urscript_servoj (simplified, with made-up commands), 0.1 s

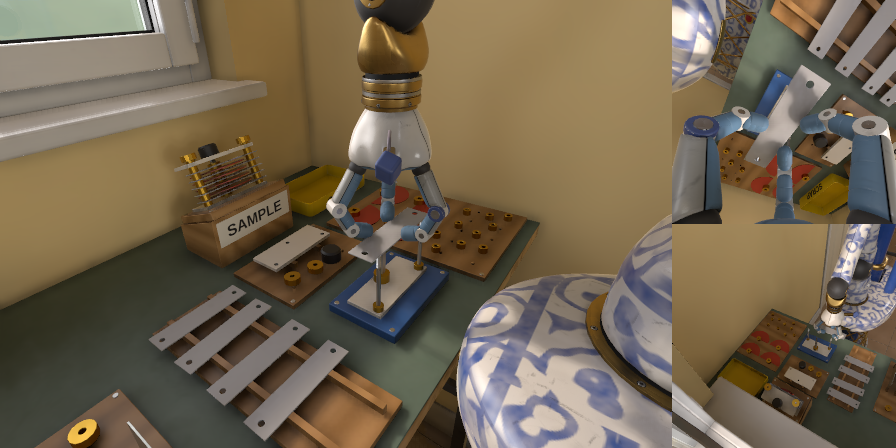R joints 3 5 3 137 1 39 0, 353 6 128, 0 1 -100, 100 1 0, 38, tips 0 -27 133, 23 15 132, -23 14 132. Torso joints 505. Base. Camera 149 348 365, 56 -67 -49, -78 -62 -5
servoj([0.0445, 0.0813, 0.0562, 2.3877, 0.0119, 0.6746, -0.0036])
rq_move(186)
set_thumb([0.000, -0.027, 0.133])
set_index([0.023, 0.015, 0.132])
set_middle([-0.023, 0.014, 0.132])
set_torso([0.505])
set_base([0.000, 0.000, 0.0000])

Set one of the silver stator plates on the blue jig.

servoj([0.1066, 0.1308, 0.0086, 2.3626, 0.0024, 0.6476, -0.1017])
rq_move(193)
set_thumb([0.000, -0.025, 0.132])
set_index([0.023, 0.014, 0.131])
set_middle([-0.023, 0.013, 0.131])
set_base([0.000, 0.000, -0.0002])
